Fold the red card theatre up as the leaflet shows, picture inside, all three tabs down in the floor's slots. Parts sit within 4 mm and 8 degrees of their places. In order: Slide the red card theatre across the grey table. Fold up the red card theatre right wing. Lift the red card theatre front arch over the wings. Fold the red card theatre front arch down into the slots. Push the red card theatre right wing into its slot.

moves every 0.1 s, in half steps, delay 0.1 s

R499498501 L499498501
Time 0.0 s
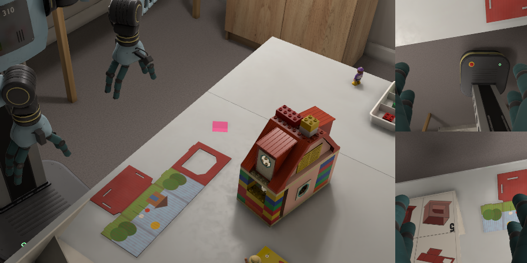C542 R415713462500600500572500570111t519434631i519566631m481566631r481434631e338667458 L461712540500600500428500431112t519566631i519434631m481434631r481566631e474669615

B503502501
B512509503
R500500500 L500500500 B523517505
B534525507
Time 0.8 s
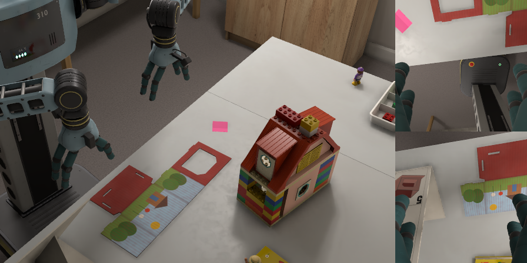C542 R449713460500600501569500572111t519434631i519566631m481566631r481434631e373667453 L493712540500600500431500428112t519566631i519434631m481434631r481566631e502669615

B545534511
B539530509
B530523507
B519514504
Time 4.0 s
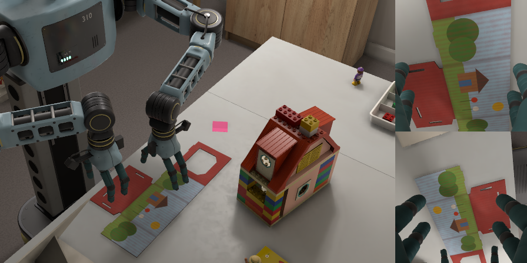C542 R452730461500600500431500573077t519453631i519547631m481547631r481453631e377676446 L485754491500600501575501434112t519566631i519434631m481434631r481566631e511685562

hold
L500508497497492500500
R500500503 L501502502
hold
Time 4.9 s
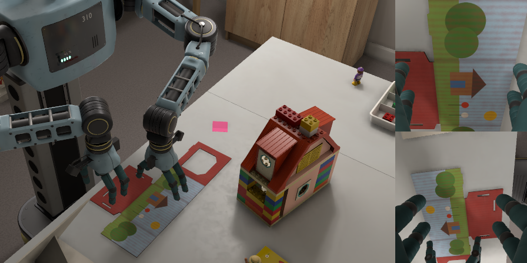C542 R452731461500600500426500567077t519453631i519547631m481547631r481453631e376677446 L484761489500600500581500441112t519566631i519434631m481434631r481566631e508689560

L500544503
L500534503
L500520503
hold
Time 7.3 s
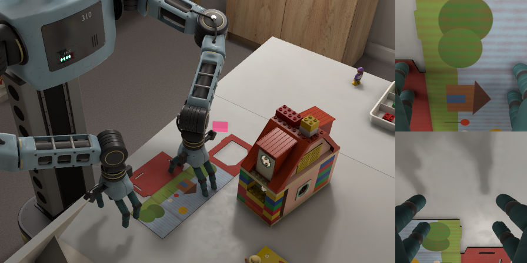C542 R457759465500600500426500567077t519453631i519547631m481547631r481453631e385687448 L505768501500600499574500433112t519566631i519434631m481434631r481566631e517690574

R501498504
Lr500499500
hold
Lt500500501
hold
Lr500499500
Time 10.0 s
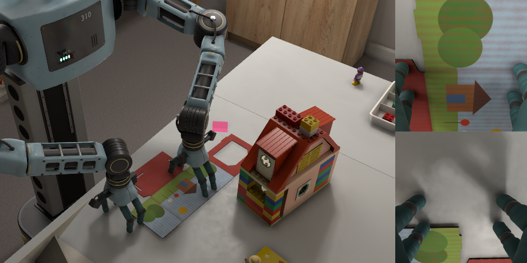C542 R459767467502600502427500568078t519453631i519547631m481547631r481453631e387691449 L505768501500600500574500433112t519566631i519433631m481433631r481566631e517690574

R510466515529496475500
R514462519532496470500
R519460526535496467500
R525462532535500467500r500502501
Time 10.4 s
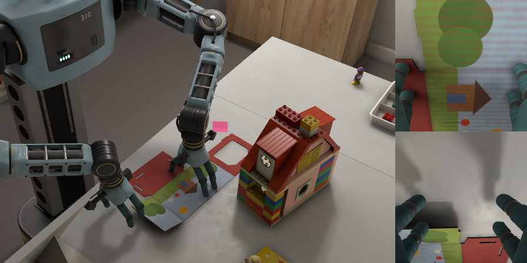C542 R461761469517597518427500569078t519453631i519547631m481547631r481451630e378690448 L506768502500600500575500433112t519566631i519434631m481434631r481567631e517690574

R531466539532508467500 Lr500497502
R536472548529518470500 Lm500504502
R543480556525526471500r500503502e483508502 L497514500t499498502
R545490561520532475500
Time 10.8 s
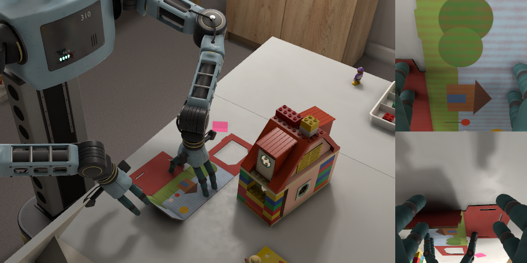C542 R466755475537588529435503576078t519453631i519547631m481547631r481452631e372691448 L506768502500600500575500433112t519566631i519434631m481434631r481567631e517690574

R548500562514536477500r500503502 L497514500m500504501r500496501
R548512562513540481500
R544528557507542486500r500504501
R537538550502544493500 Lt499497500
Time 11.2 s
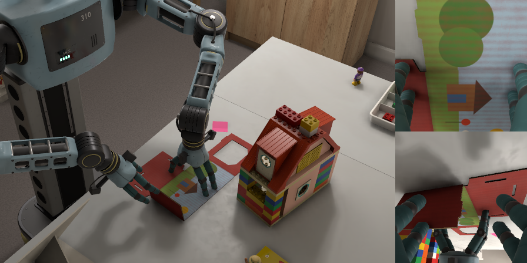C542 R473756484554581524453505588078t519453631i519547631m481547631r481453632e373694449 L506768502500600500575500433112t519567632i519434631m481434631r481567631e517690574

R526538536496540498500
R515542524491536502500
R508540512493524504500r500502500
R502536506 L500510503t500493500i500509501m500509501r500492501
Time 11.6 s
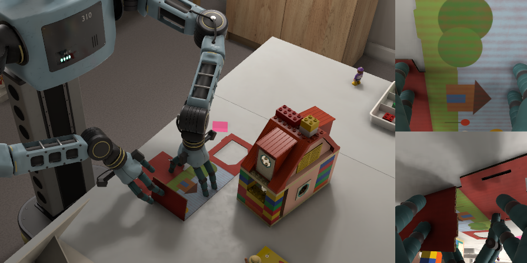C542 R477762488557581510472508596078t519453631i519547631m481547631r481454632e378701451 L506768502500600500575500433112t518566631i519434631m481434631r481566631e517690574

R500524500 L509494513t500487500i500513500m500513500r500487500
Rr500502500 L525476529
L553462555502500499500t500489500i500513500m500513500r500487500
R498512501497500500500r500502499 L575454578503500497500i500505500m500505500r500495500
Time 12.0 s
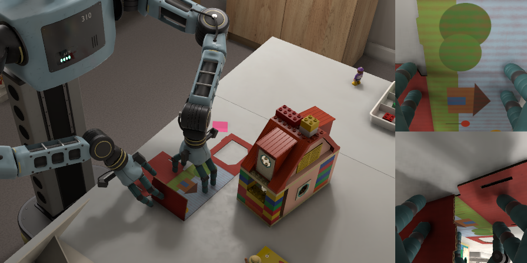C542 R477764488557582509474507596078t519453631i519547630m481547631r481454632e378702452 L509765505500600500574500433091t518553631i519446631m481446631r481554631e519688578

L591462593505500496500t500499500i500501500m500501500r500499500
Rr500501499 L599470599505500496500t500490501i500515501m500515501r500485501
Ri500500501 L605480603505500496500t500499500i500502500m500502500r500498500
Rr500502500 L605486603506500498500e512478587
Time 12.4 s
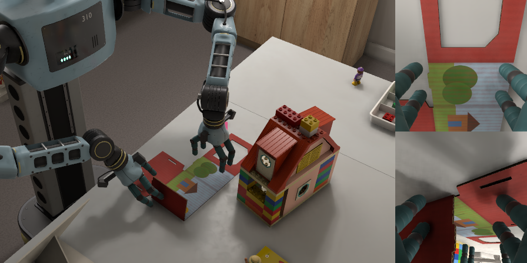C542 R477764488557582509474507596077t519453631i519547630m481547631r481453630e378702452 L524760520503600502574499433075t518546631i519455632m481455632r481546632e524684593

Ri500500502r500502501 L605492603506500498500e507480579
L603498604505500496500
Ri500501502 L602508602506500495500t500501500
Rr500503501 L599520599
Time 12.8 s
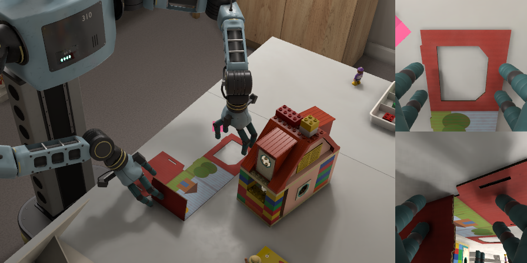C542 R477764488557582510474507596077t519453631i519546631m481547631r481452631e378702452 L541759536504600504574499433084t518550631i519450631m481450631r481550631e525682606

L581538581505500496500
Ri500502501 L559548560
L533546535
Rr500504500 L517536517
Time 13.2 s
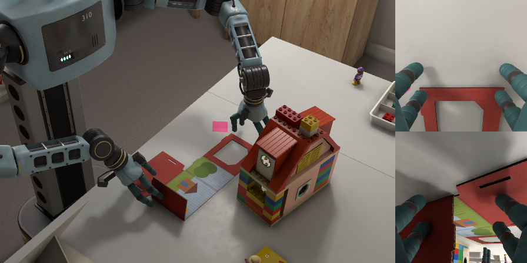C542 R477764488557582510474507596077t519453631i519546631m481547631r481452631e378702452 L553766547505600506574500433084t518550631i519450631m481450631r481550631e524684611

L505522506
Ri500502500
L500506500502500499500
Ri500503500
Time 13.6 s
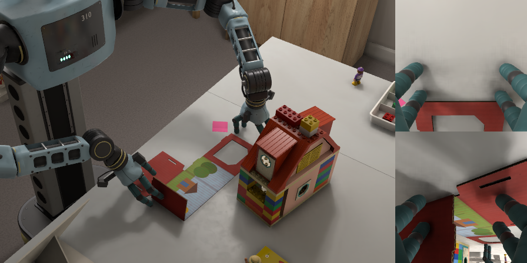C542 R477764488557582509474507596077t519453631i519547631m481547631r481453631e378702452 L553768548506600506574500433084t518550631i519450631m481449631r481550631e524685611

hold
Lr500501500
L496506498m500500501
L490504495502498499500
L486502493
L487504491
L488504492
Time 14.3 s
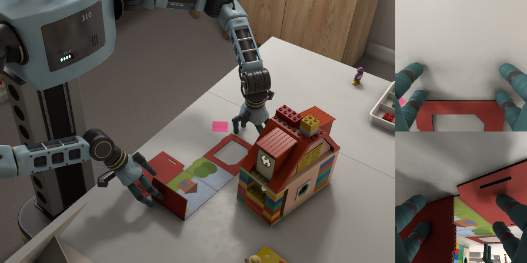C542 R477764488557582509474507596077t519453631i519547631m481547631r481453631e378702452 L552768548506600506575500434084t518550631i519450631m481449631r481551631e524685610

L491504492
Ri500503501 L493498495494498505500
L496486498485498513500
L497470497477500520500m500502500r500499501
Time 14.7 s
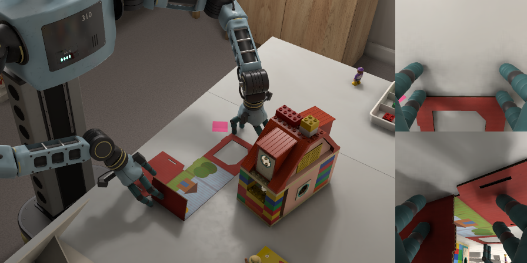C542 R477764488557582509474507596077t519453631i519547631m481547631r481453631e378702452 L552768547504600505575500434084t518550631i519450631m481449631r481552631e524685611

L495454494473500521500
L491440489473500521500
R500512500 L484430485473498524500r500498500
Ri500504501r500503501 L476422473470498526500
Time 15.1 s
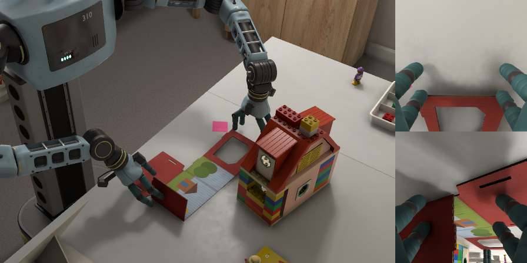C542 R477764488557582509474507596077t519453631i519546631m481547631r481453631e378702451 L551761547494599492575499433084t518550631i519450631m481450631r481552631e523683618

L469420464467498529500
L458422452465498530500m500499500
Ri500505500 L448428442464498531500
Rr500503500 L438438432464498531500
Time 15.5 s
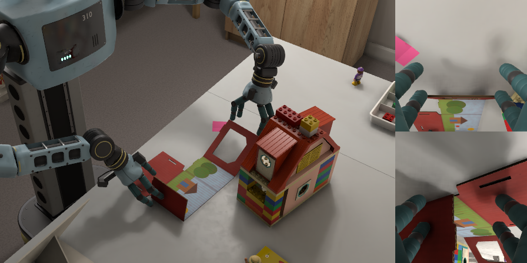C542 R477764488557582509474507596077t519453631i519546631m481547631r481453632e378701451 L547748542478594475575499434084t518550631i519450631m481450631r481550631e522681621

L432452424464500531500r500501500
L428468420468500527500e504504486
L427484418474498522500m500500501e506510476
Rr500502500 L434508427486498512500e506510471
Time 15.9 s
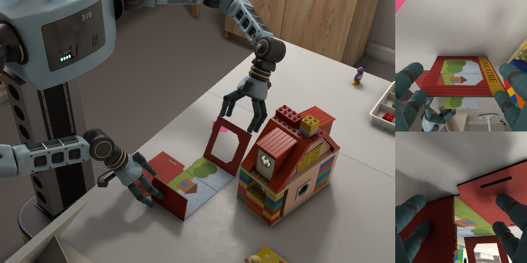C542 R477764488557582509474507596077t519453631i519547631m481547631r481453631e378702451 L537739530463583458575499433084t518550631i519450631m481449630r481550631e522682620

L450536445500500500500
L467550465511500491500
L480568480518500481500
Rr500501500 L487580488524498476500
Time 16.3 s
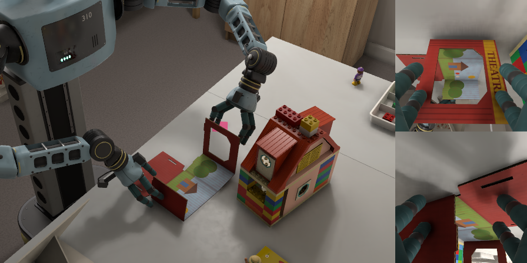C542 R477764488557582509474507596078t519453631i519548631m481547631r481454631e378702451 L529744521463583458575500434084t518550631i519450631m481449631r481551631e523684614

L493582492529500472500
Rr500501500 L497578497529500472500
L498574501532500473500
Ri500504501r500501500 L500566503529498475500
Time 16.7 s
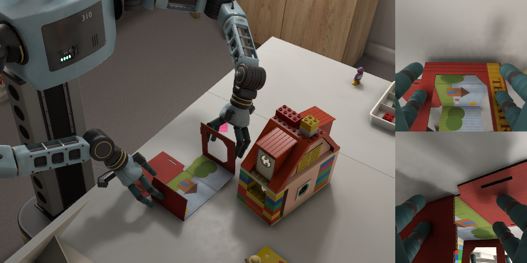C542 R477764488557582509474507596078t519453631i519547631m481547631r481453631e378702452 L528757520475592472575500433084t518550631i519450631m481449631r481551631e524686606

L501556502524498476500
Rr500501500 L501540502518498481500
L500524500
Rr500501500 L497510497505498496500
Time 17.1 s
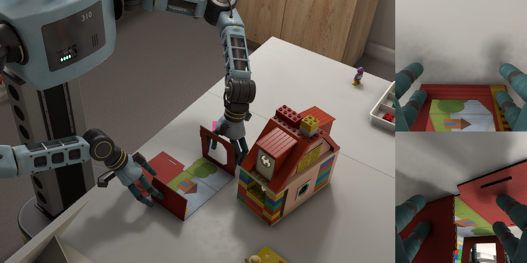C542 R477764488557582510474507596077t519453631i519547631m481547631r481453631e378701452 L529766521486598484575500434084t518550631i519450631m481449631r481551631e524686601

L497498497495500504500r500499500
L496490495488500510500
L495480494480498517500m500501500
L489468491474498522500
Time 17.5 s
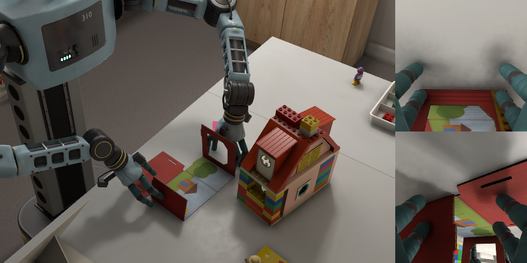C542 R477764488557582510474507596077t519453631i519547631m481547631r481453631e378701451 L529766521484597482574500433084t518550631i519450631m481449631r481551631e524687602

Ri500505500 L484460485470498526500
L478454477470498526500m500501500
L471450467471498525500
L463452458474498522500
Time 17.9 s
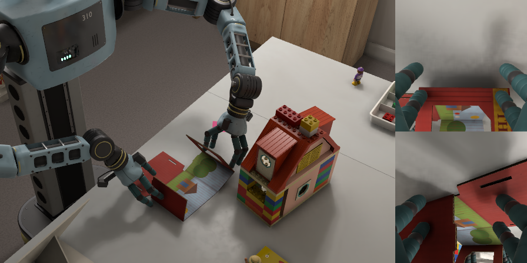C542 R477764488557582510474507596077t519453631i519547631m481547631r481453631e378701451 L527760519471590468574500433084t518550631i519450631m481449631r481551631e524688607

L458458452476498521500
L454466447479498518500e501504486
L451476447482498516500
L450482445485498513500m500502501r500501500
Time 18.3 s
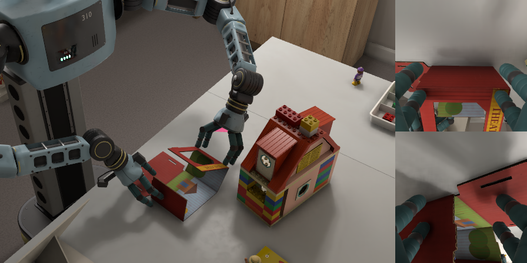C542 R477764488557582509474507596077t519453631i519547631m481547631r481453631e378702451 L520752511462581457575500434084t518550631i519450631m481449631r481550631e524688607

L451484447488500510500
L458484452489500509500
Rr500501501 L463480458491500505500m500503501
Rr500501501 L475484471497498500500
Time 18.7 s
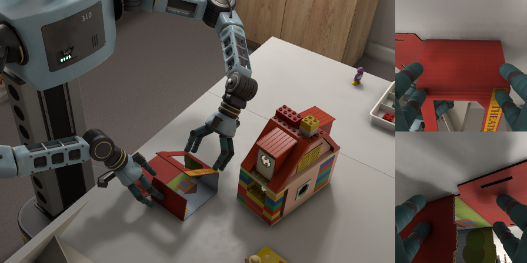C542 R477764488557582510474507596078t519453631i519547631m481547631r481453631e378702451 L513749503457576452575500434084t518550631i519450631m481449631r481551631e523690602

L487496488506498492500
L496508498517500486500m500501500
L501518502526500478500
L501520502524500479500
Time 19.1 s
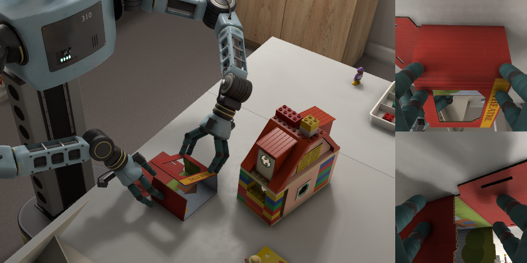C542 R477764488557582509474507596078t519453631i519547631m481547631r481453632e378702451 L511749501460580455575500434084t518550631i519450631m481451632r481551631e524688599

Rr500501500 L501514502517500483500m500499500
hold
hold
Lm500499500
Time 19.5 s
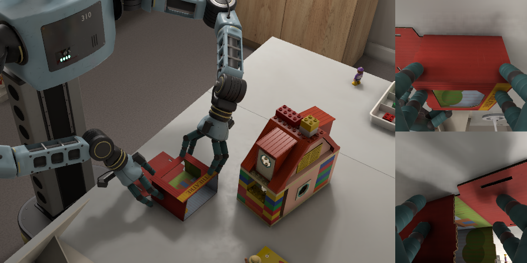C542 R477764488557582509474507596078t519453631i519547631m481547631r481453631e378702452 L511750501467586462575500434084t518550631i519450631m481451631r481551631e524685596

hold
R500510500
R496498495
R491486489496500501500r500500499 Lm500498501
R477474480494494505500e485470489 L498512501502500499500
R468464472494488511500i500501500r500499500 L498512501
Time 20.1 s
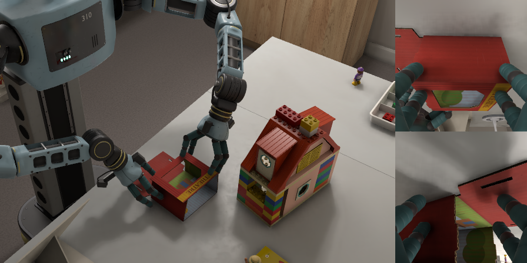C542 R476763487556582509474508596081t519453631i519550631m481547631r481454631e377700451 L511750501467586462575500434084t518550631i519450631m481450631r481550631e524685596

R462462472496484517500i500497500
R465462475496482520500t500505500m500495500r500506500
R473460481497482521500i500496500r500505500 Lr500502501
R481460484497482521500i500496500m500495500
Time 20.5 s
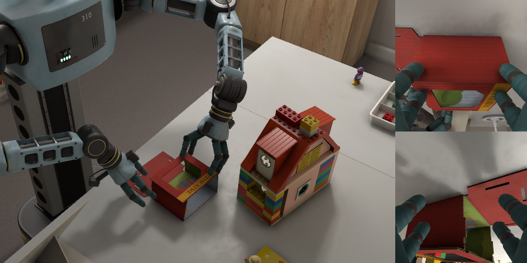C542 R470757483549587511466508594077t519455631i519549631m481545631r481455631e374693449 L511750500466586462575500434084t518550631i519450631m481450631r481550631e524685596

R488460489497482521500t500505500i500496500m500495500r500505500
R495458494497482521500t500505500i500496500m500495500r500505500
R503458497497482521500t500505500i500496500m500495500r500505500
R510458502497482521500t500505500i500496500m500495500r500505500 Lm500498500
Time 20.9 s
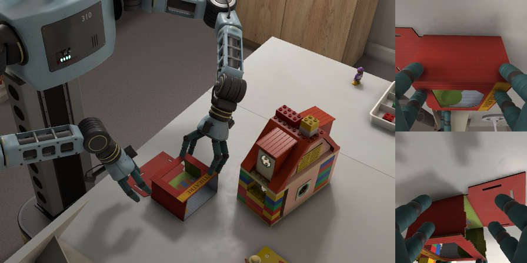C542 R468751481538592513456505590067t519461631i519545631m481540631r481461631e377689448 L511750500467586462575500434084t518550631i519450631m481450631r481550632e524685596

R514460504497482521500t500505500i500496500m500495500r500505500 Lr500503500
R519462507496482522500t500505500i500496500m500495500r500505500
R522468507496482522500t500505500i500496500m500495500r500505500 Lr500503499
R523474509497482521500t500505500i500495500m500495500r500505500
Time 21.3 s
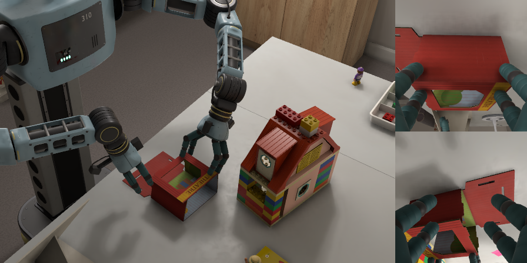C542 R470745482525596515447501585057t519467631i519540631m481535631r481466631e386687448 L511750500467586462575500434084t518550631i519450631m481450631r481550632e524685596

R525480507497482521500t500505500m500495500r500505500
R526486506497482521500t500505500i500495500m500495500r500505500 Lr500504499
R526492506497482521500t500505500i500495500m500495500r500505500 Lm500498499
R528496505496482520500t500505500i500495500m500495500r500505500
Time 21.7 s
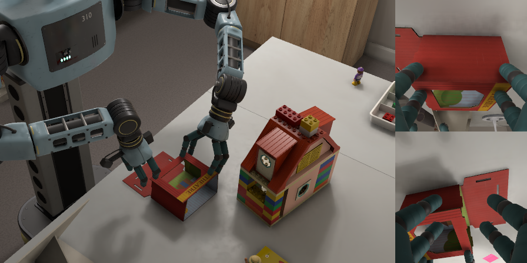C542 R474741482512598515439495579047t519473631i519536631m481529631r481471631e396685450 L511750500466586462575500434084t518550631i519450631m481450631r481550631e524685596

R528498505496482520500t500505500i500495500m500495500r500505500 Lr500504500
R530502504496482520500t500505500i500495500m500495500r500505500 Lm500498500
R531506505496482520500t500505500i500495500m500495500r500505500 Lr500504500
R532508504496484520500t500505500i500495500m500495500r500505500
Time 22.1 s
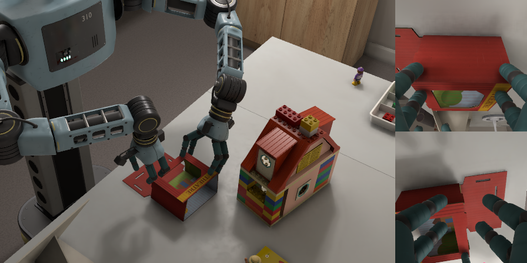C542 R478741483499599514432489572035t519479631i519530631m481524631r481476631e407684454 L511750501467586462575500434084t518550631i519450631m481450630r481550631e524685596

R528510502496486517500t500505500i500494500m500495500r500505500
R523510502496488514500t500505500i500494500m500495500r500505500 Lm500498501
R514508501t500505500i500494500m500495500r500505500 Lr500505500
R507504502498494504500t500505500i500494500m500495500r500505500
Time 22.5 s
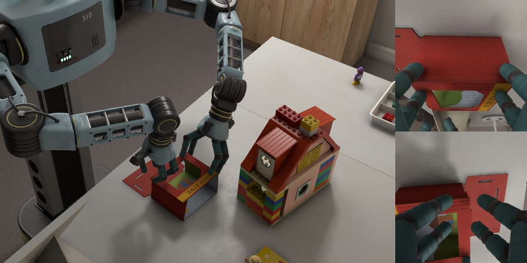C542 R482743483488599512428483567023t519485631i519524631m481518631r481482631e415684458 L511750501467586462575500434084t518550631i519450631m481450631r481550631e524685596

Rt500505500i500494500m500495500r500505500
Rt500503500i500494500m500495500r500505500 Lr500504500
Ri500494500m500495500r500505500
Ri500494500r500503500
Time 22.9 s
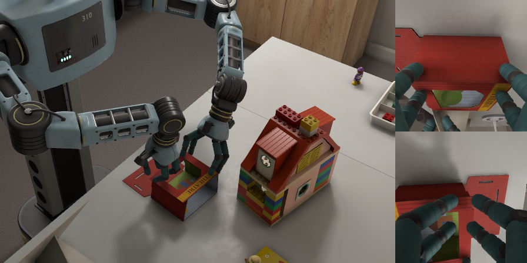C542 R483743483487598511427483566011t519490631i519517631m481513631r481487631e416684459 L511750501466586462575500434084t518550631i519450631m481450631r481551631e524685596

Ri500494500
Ri500495500 Lr500503500
R499502498 Lm500497500
hold
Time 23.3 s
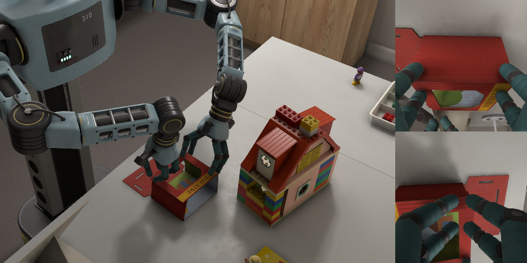C542 R483743483487599511427483566005t519490631i519511631m481510631r481490631e416684459 L511750501467586462575500434084t518550631i519450631m481450631r481551631e524685596

hold
hold
R502508499509502508500 Lr500503500
R502516499517502517500
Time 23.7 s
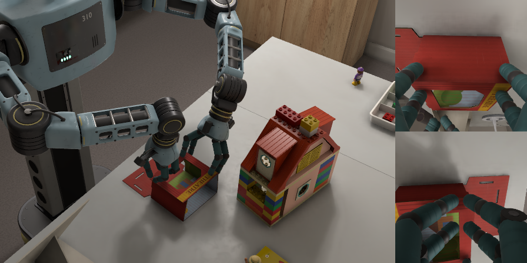C542 R483744483486598512427482566004t519490631i519510631m481510631r481490631e416684459 L511750501467586462575500434084t518550631i519450631m481450631r481551631e524685596

R503524497521502521500 Lr500502500
R503526497518500521500
R502526499513500515500
R500522497508500509500 L497510505
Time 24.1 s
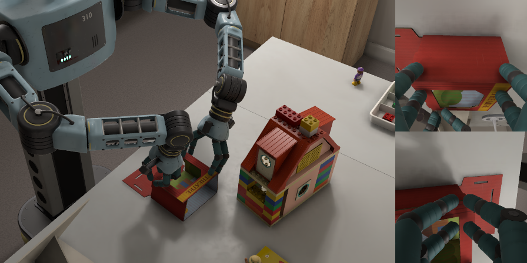C542 R483748483475594523430466563004t519490631i519510631m481510631r481490631e421687463 L511750501467586462575500434084t518550631i519450631m481449631r481551631e524685596

R500514500 L486494515506502495500
R498508501501500502500 L472476529511502491500t500506500i500494500m500491500r500508500
R497504500 L444462551518502487500t500508500i500492500m500487499r500510499
L420454566522502483500m500493500r500506500
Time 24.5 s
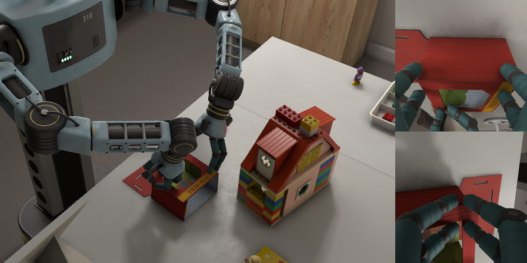C542 R483749483473593525431464563004t519490631i519510631m481511631r481490631e422688464 L508747504470589466575500434093t518555631i519446631m481443631r481557631e524682598

L399462579527502482500t500503500m500498500r500501500
L392472583528502481500m500502500e502458506
Rm500499500 L386486585528502481500e500464494
L385500584530502482500e498474473
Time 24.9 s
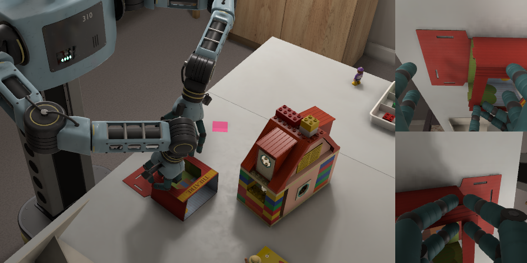C542 R483749483473593525431464563004t519490631i519510631m481511631r481490631e422688464 L492742517480596479575501434099t518558631i519442631m481442631r481559631e525676601

L388524578530502482500r500499500e496488453
Rm500498500 L396548572530502482500e495502436
Re503502503 L408576559527502482500e489520420
L423596545524502485500e486536417
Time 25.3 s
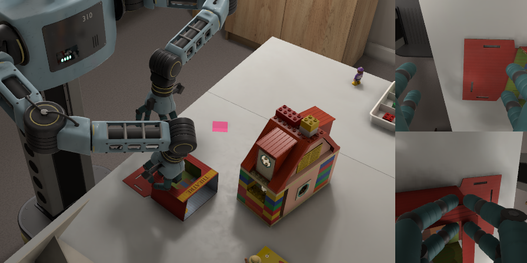C542 R483749483473593525431464563004t519490631i519510631m481511631r481490631e422688464 L476749529490599494575504434100t518558631i519442631m481442631r481558631e524675593

L445600529518502487500
L465592517513502491500
L481572509
Rm500498500 L490552504
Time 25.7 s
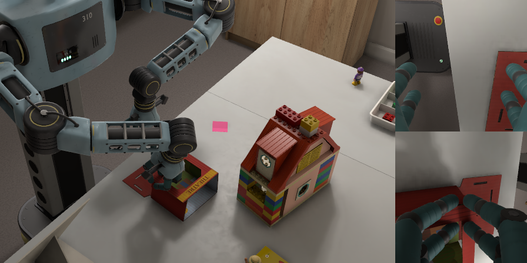C542 R483749483473593525431464563004t519490631i519510631m481511631r481490631e422688464 L469764533496600503574505433100t518558631i519442631m481442631r481558631e521682582

L496536501
R497504503 L497524500
R492502507m500498500 L498518501500500500500
R486502512497500497500e490494488
